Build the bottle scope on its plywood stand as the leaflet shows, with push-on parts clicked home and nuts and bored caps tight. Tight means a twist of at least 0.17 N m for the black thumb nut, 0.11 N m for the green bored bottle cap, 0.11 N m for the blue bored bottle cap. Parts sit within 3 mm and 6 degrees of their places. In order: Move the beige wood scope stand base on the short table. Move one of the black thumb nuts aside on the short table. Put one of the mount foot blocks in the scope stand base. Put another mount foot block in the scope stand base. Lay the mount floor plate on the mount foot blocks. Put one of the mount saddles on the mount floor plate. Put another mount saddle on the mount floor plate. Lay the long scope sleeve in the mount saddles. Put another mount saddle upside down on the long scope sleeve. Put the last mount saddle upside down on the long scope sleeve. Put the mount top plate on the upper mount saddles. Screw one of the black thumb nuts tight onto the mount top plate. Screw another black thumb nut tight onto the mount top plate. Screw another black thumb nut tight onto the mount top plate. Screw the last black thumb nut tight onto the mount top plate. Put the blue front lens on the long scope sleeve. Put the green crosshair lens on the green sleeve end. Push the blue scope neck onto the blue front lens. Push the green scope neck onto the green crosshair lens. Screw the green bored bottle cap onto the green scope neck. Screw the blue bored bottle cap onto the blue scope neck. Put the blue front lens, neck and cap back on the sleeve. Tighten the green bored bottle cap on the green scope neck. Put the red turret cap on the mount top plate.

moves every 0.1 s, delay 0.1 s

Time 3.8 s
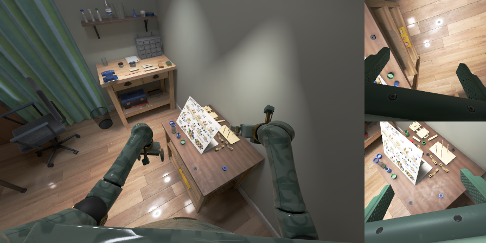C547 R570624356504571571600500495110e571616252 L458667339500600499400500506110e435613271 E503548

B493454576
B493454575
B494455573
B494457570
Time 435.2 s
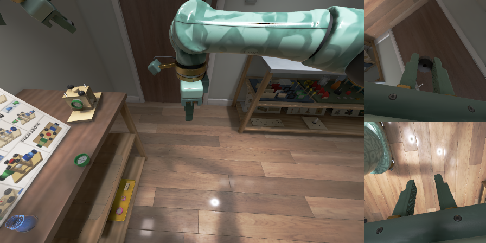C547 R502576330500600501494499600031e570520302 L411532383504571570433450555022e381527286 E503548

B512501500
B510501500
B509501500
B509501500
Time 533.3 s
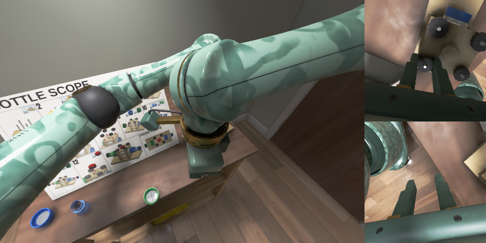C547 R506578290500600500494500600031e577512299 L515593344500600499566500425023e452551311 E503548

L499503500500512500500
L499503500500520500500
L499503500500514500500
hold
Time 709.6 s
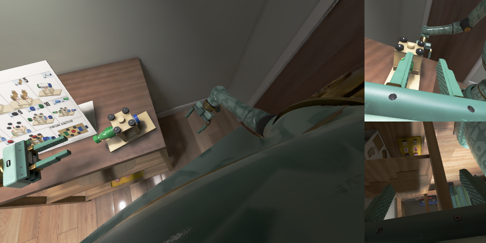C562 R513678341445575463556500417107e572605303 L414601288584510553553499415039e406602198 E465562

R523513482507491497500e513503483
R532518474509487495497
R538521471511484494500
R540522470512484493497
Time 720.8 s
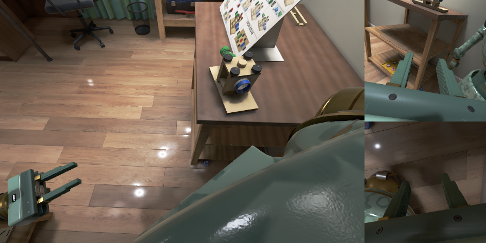C562 R592714271501600499600499500050e604590249 L428602268584510553553498415039e400586170 E465562

R500519500e497517504 L500519500e494515499
R500519500e496518504 L500519499e494515499
R500521500e496519505 L500520499e494515500
R500521500e496519505 L500521500e494515500
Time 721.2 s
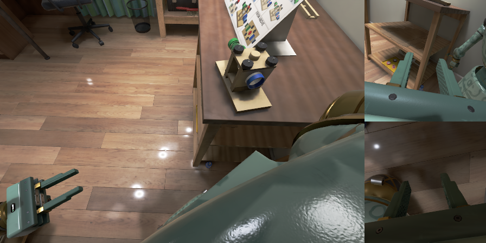C562 R595713267501600499600499500050e606589246 L431600263584510553553498415039e401583165 E465562

R500520501e496518505 L501520500e494515500
R500520501e496518505 L501519499e493514500
R500521500e495519505 L500520499e493514500
R500521500501500501500e495519505 L500520500e493513501
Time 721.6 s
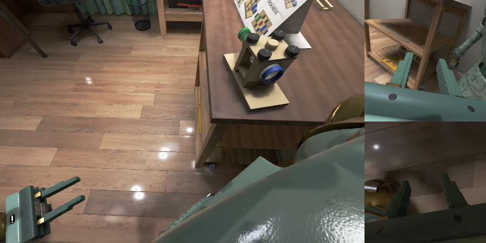C562 R599712261501600499600499500050e607588243 L435599258584510553553498415039e401579159 E465562

R499518501e497516504 L501517500e493511501
R499514501e498514503 L501513499501500501500e492509500
R499510502e499510501 L500508499e493506500
R499506501 L500504500e495502501
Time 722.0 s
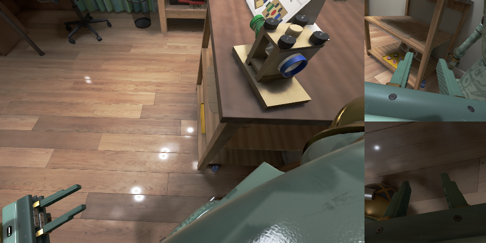C562 R601710258500600500600500500050e609585241 L438597254584510553553499415039e401574155 E465562

Le497499501
hold
R501500500
hold
hold
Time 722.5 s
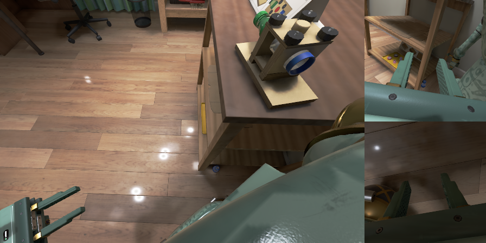C562 R602710258500600500600500500050e609585240 L438596253584510553553499415039e400573155 E465562

R495502506501500500500
R490504514502500500500
R484506522504501500500
R479507527505502500500
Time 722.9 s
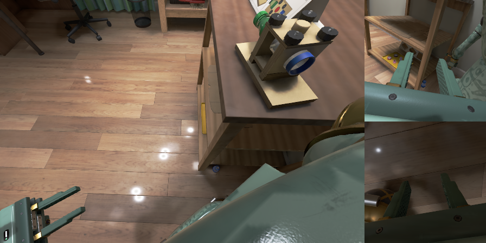C562 R599711262500600502600500500050e608586240 L438596253584510553553499415039e400573155 E465562

R478508530505502500500
R477509530504501500500
R475509529504501500500
R473508525504501500500
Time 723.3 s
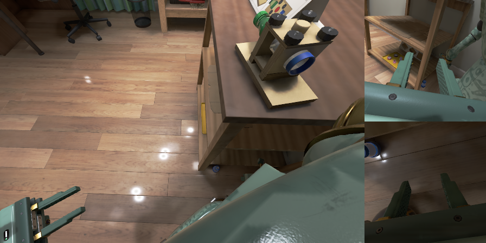C562 R589715275500600509600500498050e601593242 L438596253584510553553499415039e400573155 E465562

R472509519503501500500
R471509514
R470509511
R471509509
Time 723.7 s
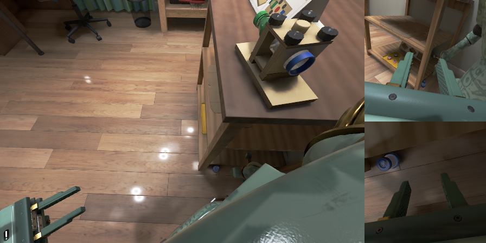C562 R574719284500599512600501497050e589602244 L438596253584510553553499415039e400573155 E465562

R470508508
R470508507
R471509507
R474509507
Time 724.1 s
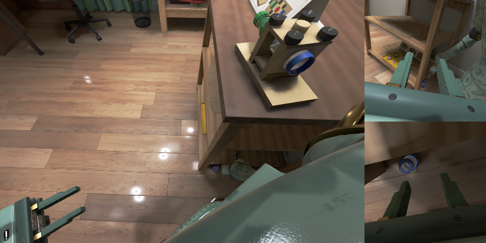C562 R561723287500599513600501496050e578607247 L438596253584510553553499415039e400573155 E465562

R481509506
R489510505
R495510505
R498508505
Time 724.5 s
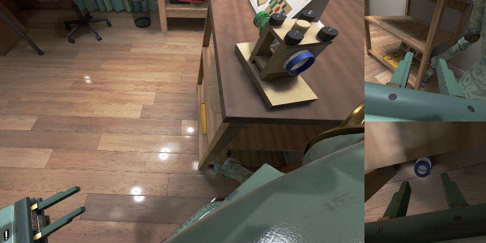C562 R556727289500599513600501496050e572609250 L438596253584510553553499415039e400573155 E465562

R499505503
hold
hold
hold
R500502501500500500497
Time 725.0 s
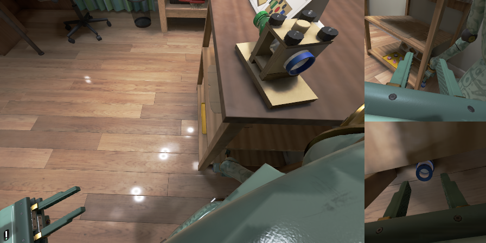C562 R555729290500599513600500497050e570610254 L438596253584510553553499415039e400573155 E465562

R499506503500500500495
R499508504501500500497
R499508504
R499507502
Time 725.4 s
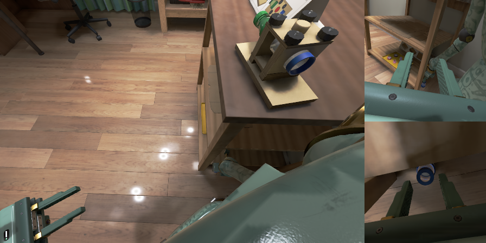C562 R555732292500599513600501497044e567612259 L438596253584510553553499415039e400573155 E465562

R499506501
R499506501
R500506500
R500505500
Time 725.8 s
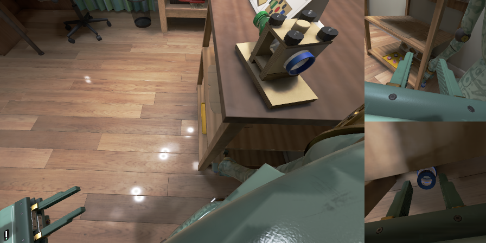C562 R554735292500599513600501497044e564612262 L438596253584510553553499415039e400573155 E465562

R500505500
R500504500
R500502500
R500502500e491499513
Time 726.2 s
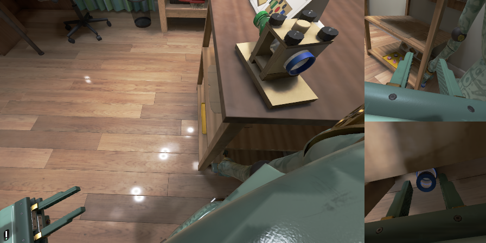C562 R554737292500599513600501497044e561612267 L438596253584510553553499415039e400573155 E465562

R500503499e488499516
Re492499510
R500500500
hold
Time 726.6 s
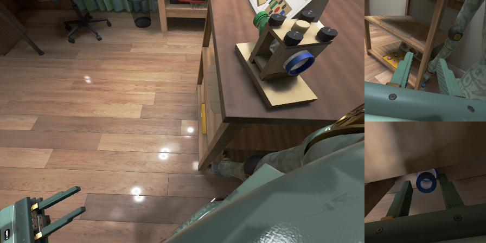C562 R554738292500599513600501497044e557612272 L438597253584510553553499415039e400573155 E465562

hold
R501500500
R502500500500500500497
hold
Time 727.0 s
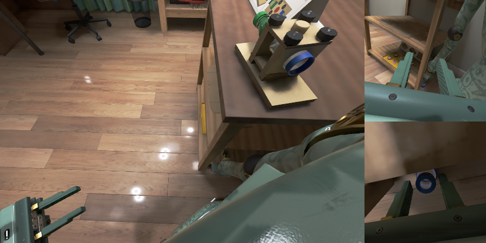C562 R555738292500599513600500497043e557612273 L438597253584510553553499415039e400573155 E465562

R500499500500500500497
hold
R500500499500500500497
R500500500
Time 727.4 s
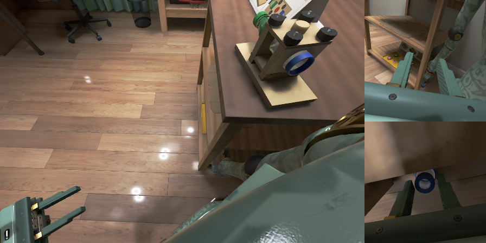C562 R555738292500599513600500497035e558612272 L438596253584510553553499415039e400573155 E465562

R500499500500500500497
hold
R501500500500500500497
R500500500
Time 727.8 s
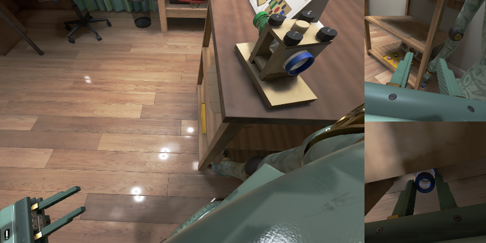C562 R555738292500599513600500497031e557612272 L438597253584510553553499415039e400573155 E465562

R500500500500500500497
hold
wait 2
R500500499500500500494
hold
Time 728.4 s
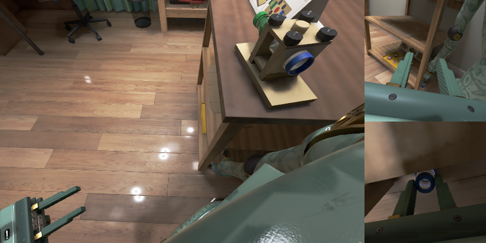C562 R555738293500599513600500497031e557612273 L438597253584510553553499415039e400573155 E465562

R500498499
R500495498
R500493499
R500493499 L500499499
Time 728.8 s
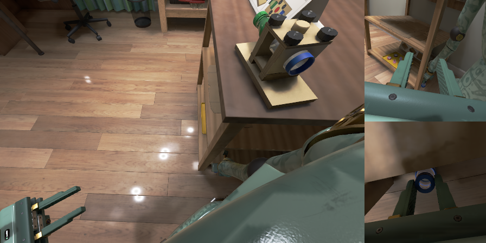C562 R555737292500599513600500497030e560612268 L438596253584510553553499415039e400573155 E465562

R501492497
R501491495
R501490494
R500490493
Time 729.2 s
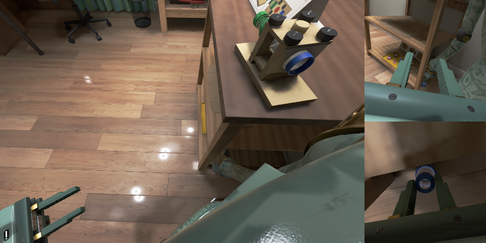C562 R555734291500599513600500497030e566612260 L438596253584510553553499415039e400573155 E465562

R501491494
R501492495
R501495497
hold
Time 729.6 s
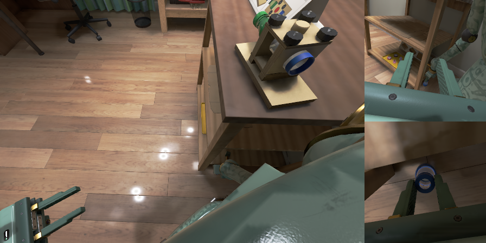C562 R555730288500599513600500497030e570610253 L438596253584510553553499415039e400573155 E465562

hold
R500499500
hold
hold
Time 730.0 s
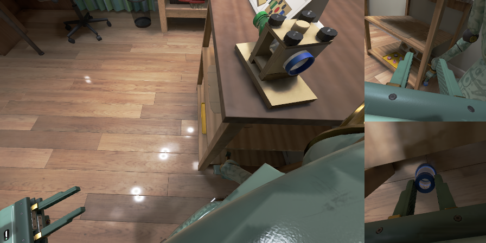C562 R556729288500599513600500496030e570610252 L438596253584510553553499415039e400573155 E465562

R507496498
R514491495
R521487493
R525485492
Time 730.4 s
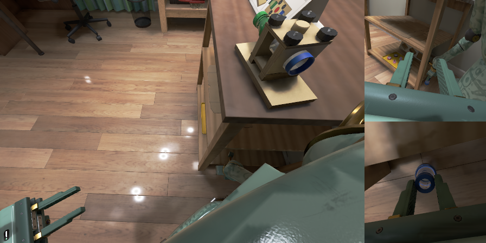C562 R560727287500599513600500496030e574609250 L438596253584510553553499415039e400573155 E465562

R528484492
R528484492
R528484491
R527483490
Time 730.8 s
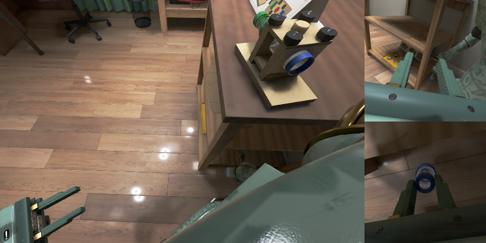C562 R573719282500599513600500496030e588602242 L438596253584510553553499415039e400573155 E465562

R526484488
R526484486
R524484483
R522485481
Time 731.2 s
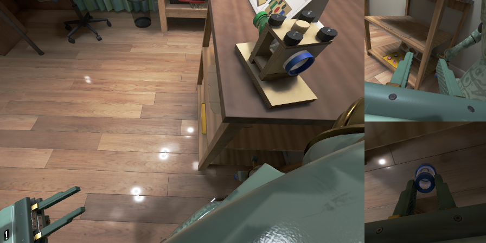C562 R583712277500599513600500496030e595596238 L438596253584510553553499415039e400573155 E465562

R521486479
R520485478
R520485478
R520486478
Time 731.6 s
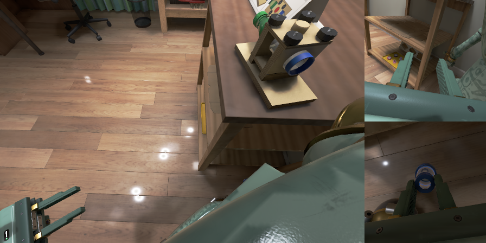C562 R592706268500599513600500496030e602587232 L438596253584510553553499415039e400573155 E465562

R516489481
R511491486
R506495492
hold
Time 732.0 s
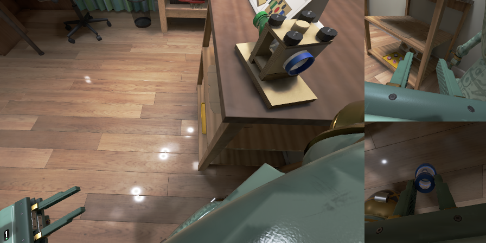C562 R599701261500599513600500496030e607580228 L438596253584510553553499415039e400573155 E465562

hold
R500500500
hold
R500498500 L500497500
R500494501e502495500 L500493500e499493501
R499490501e502491498 L501488500501500500500e499488500
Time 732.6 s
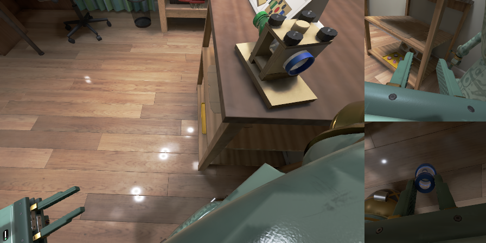C562 R599701260500599513600500496030e607579228 L438596253584510553553499415039e400573155 E465562

R499486501e502488496 L501484499e501485500
R500482501501500500500e503485494 L500482499e502483500
R500479500e504482493 L500478499e502481500
R500476500e504480491 L501475499500500501500e501479499
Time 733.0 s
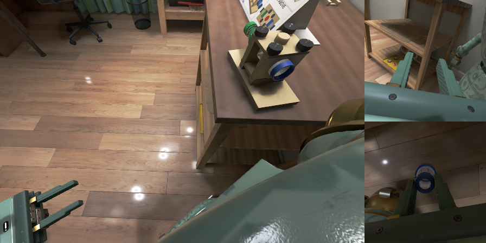C562 R595702266500599514600500496030e605582230 L435596258584510553553500415039e397574159 E465562

R500475501e505480491 L500474500e501479499
R500476500e505481492 L500475500e501480500
R500480500e503484494 L500480500e503483500
R500480500e503483494 L500479500e503482500
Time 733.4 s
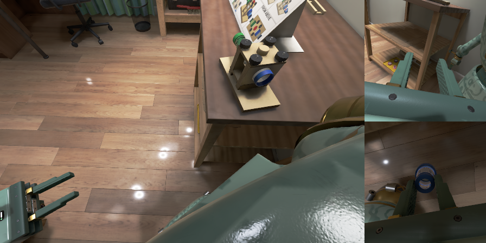C562 R592701270500599514600500496030e604583231 L432595262584510553553500415039e395575163 E465562

R500480500e503483495 L500479499e503482500
R500479500e503483494 L501479499e503482500
R500480500e503484494 L500480500e503483500
R500481500e503484495 L500480500e503483500
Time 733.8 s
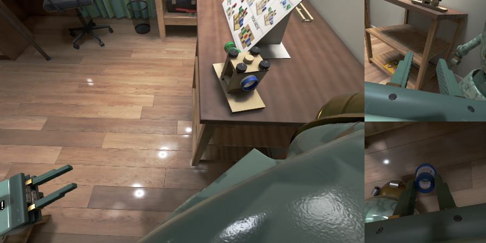C562 R589701275500599514600500496030e602585233 L429596267584510553553500415039e393576168 E465562

R500481500e503484495 L500481500e504483500
R500479499e503483495 L501480499e503482500
R500479500e503483494 L501479499e503481500
R501481500e502484495 L500480500e503482501
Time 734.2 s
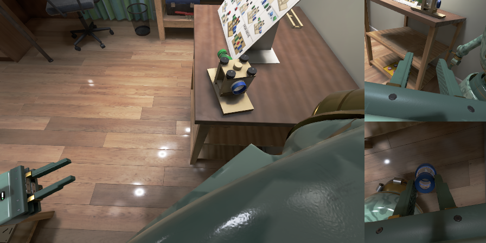C562 R585702279500599514600500496030e600587235 L426596271584510553553500415039e391577172 E465562

R501481500e502484496 L500480500e504482501
R500479500e503483495 L500480500e504481501
R500478500e503482494 L500478500e503480500
R500479499e502483495 L500479500e503481500
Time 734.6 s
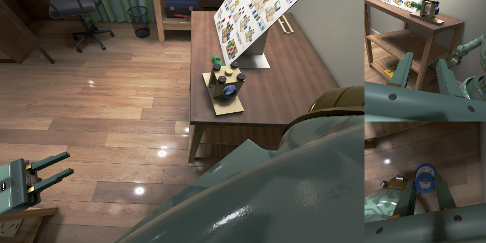C562 R583703283500599514600500496030e599590237 L423597275584510553553500415039e390580176 E465562

R500480499e502483495 L500480500e503481501
R500479500e502483496 L500479500e503480501
R501479500e502483496 L500480499e504481500
R501480499e502483496 L500481500e504481501
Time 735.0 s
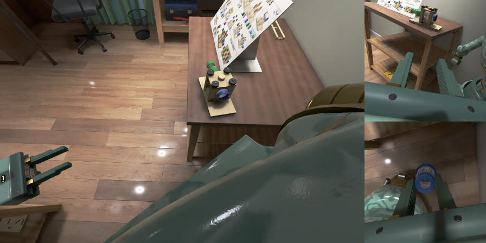C562 R580703288500599514600500496030e597591239 L420597280584510553553500415039e389580181 E465562

R500480499e502483496 L501480500e503481501
R500481499e501484496 L500480500e503481501
R500480500e501483496 L500480500e503481501
R501480499e501483496 L500481500e503481501
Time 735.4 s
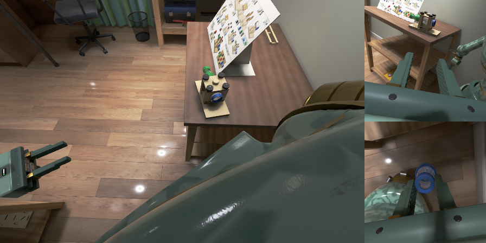C562 R578704291500599514600500496030e595594241 L418598283584510553553500415039e387582184 E465562

R501479499e501483496 L500480500e503481501
R500481500e501484497 L500481500500500499500e504482501
R500484500499500500500e499486499 L500485500e505483502
R500488499e498488500 L500489500499500500500e505486502
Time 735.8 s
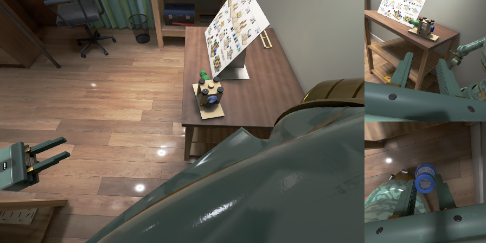C562 R575704294500599514600500496030e593595243 L415599286585510553553500415039e387583188 E465562

R501492499e499492499 L500493500e503491501
hold
hold
hold
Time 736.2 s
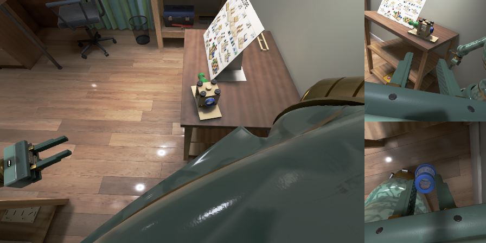C562 R575706295500599513600500496030e591596244 L414601288585510552553499415039e387583190 E465562

E503499
E521492
E552481
E584469
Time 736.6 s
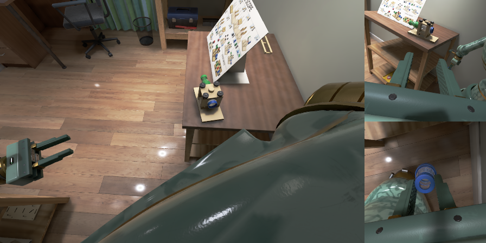C560 R579706288501599513599500488030e592596236 L418601294588510546546499411039e383583199 E470560

E607460
E613458
E599464
E568475
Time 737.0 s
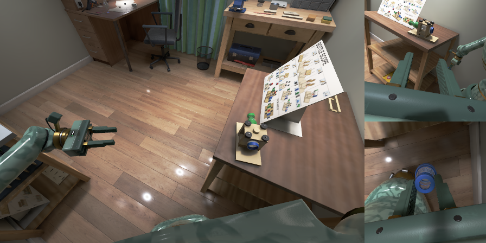C550 R592708245507599511584500446030e581598193 L451603321599510502502499400039e377585252 E496551

hold
hold
hold
hold
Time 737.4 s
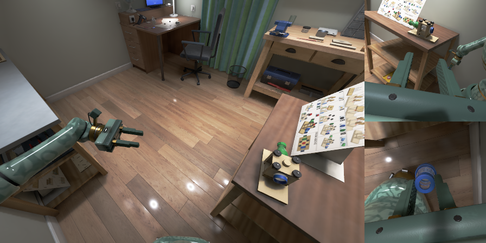C547 R593709233508599510576500436030e575599182 L462604326599510489489499401039e380586266 E503548

hold
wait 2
Le504507497
Le511517493
Le516522492
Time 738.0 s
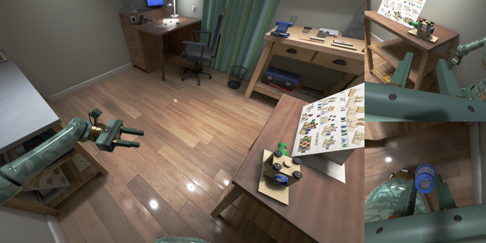C547 R593709233508599510576500436030e575599182 L462604326599510489489499401039e381587266 E503548

Le519523492
Le521523493
Le523522494
Le523520495
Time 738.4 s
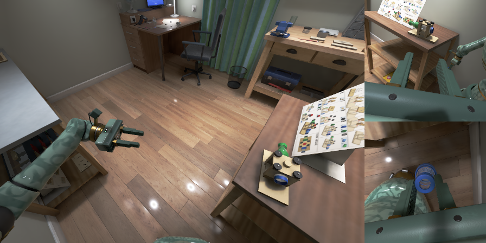C547 R593709233508599510576500436030e575599182 L462604326599510489489499401039e391599261 E503548

hold
hold
hold
L500494497500500500504
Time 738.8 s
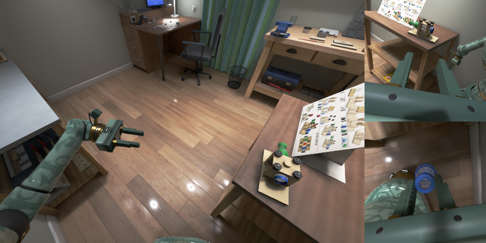C547 R593708233508599510576500436030e575599182 L462604326599510489489499401039e395602261 E503548

L500486494500500500511
L499479491e494497495
L499476490500500500504
L500478491
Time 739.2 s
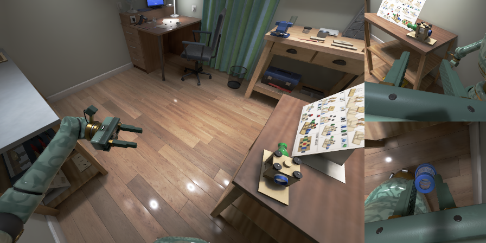C547 R593709233508599510576500436030e575599182 L462597323599511489489499401055e393601259 E503548

L500483493
L500491497
L500497499
hold
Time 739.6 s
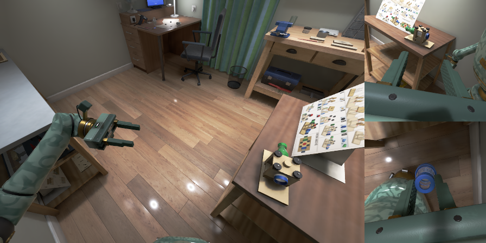C547 R593709233508599510576500436030e575599182 L462591321599511489489499401054e390599258 E503548

hold
B500501498
B502504491
B504508482
B505513473
